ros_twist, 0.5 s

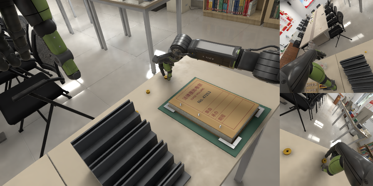R 631 -494 13, 0 0 -100, 87 -50 0, 15, tips 14 25 124, 15 67 125, 6 44 74, -10 40 66, -21 39 59. L 515 29 450, 0 0 -100, -100 0 0, 96, tips 15 12 123, 21 -106 124, 4 -106 125, -13 -107 122, -28 -104 102. Camera 270 132 567, 49 -57 -66, -83 -53 -16

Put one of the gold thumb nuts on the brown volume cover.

right_twist: {linear: {x: 0.000, y: 0.000, z: 0.000}, angular: {x: 0.00, y: 0.00, z: 0.00}}
right_gripper: {position: 0.008}
right_thumb: {thumb_x: 0.002, thumb_y: 0.010, thumb_z: 0.000}
right_index: {index_x: 0.000, index_y: -0.009, index_z: 0.000}
right_middle: {middle_x: 0.000, middle_y: 0.000, middle_z: 0.000}
right_ring: {ring_x: 0.000, ring_y: 0.000, ring_z: 0.000}
right_little: {little_x: 0.000, little_y: 0.000, little_z: 0.000}
left_twist: {linear: {x: 0.000, y: 0.000, z: 0.000}, angular: {x: 0.00, y: 0.00, z: 0.00}}
left_gripper: {position: 0.096}
left_thumb: {thumb_x: 0.000, thumb_y: 0.000, thumb_z: 0.000}
left_index: {index_x: 0.000, index_y: 0.000, index_z: 0.000}
left_middle: {middle_x: 0.000, middle_y: 0.000, middle_z: 0.000}
left_ring: {ring_x: 0.000, ring_y: 0.000, ring_z: 0.000}
left_little: {little_x: 0.000, little_y: 0.000, little_z: 0.000}
